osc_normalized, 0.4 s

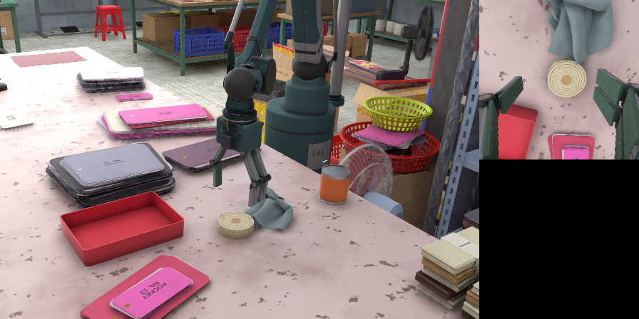R 494 -662 862, -2 1 -100, 96 27 -1, 131. Camera 1521 -1387 1515, -74 53 -41, 57 82 3

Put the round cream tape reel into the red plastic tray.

[0.122, -0.049, -0.071, 0.000, 0.000, 0.000, -0.59]
